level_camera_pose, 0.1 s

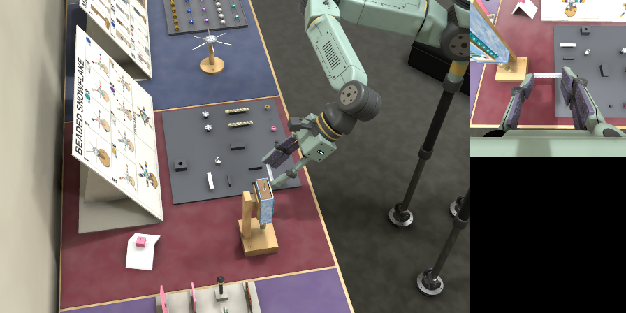R 90 1012 843, -65 75 -12, -17 0 98, 49. Base. Camera 1110, 0 75 66, 100 0 0
R522753461435575488483500598049 B500500500

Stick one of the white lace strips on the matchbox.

R526751457424563487483500599046
